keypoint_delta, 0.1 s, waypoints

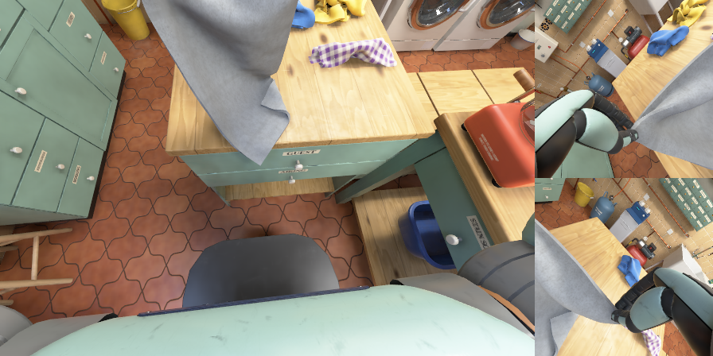R 37 130 358, 1 100 -6, -10 6 99, 0, tips 12 34 103, 14 48 105, 3 46 104. L -174 130 335, 1 100 -5, 10 -5 -99, 0, tips 15 -35 103, 17 -48 105, 3 -47 105. Base. Head -6 54. Camera 1219, 3 94 34, 100 -3 0

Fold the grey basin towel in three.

R501488488501500503502499494t504521490i503484493m501496497 L501488493501499488501501488t501481491i499517493m502508496 B500500500 E500499
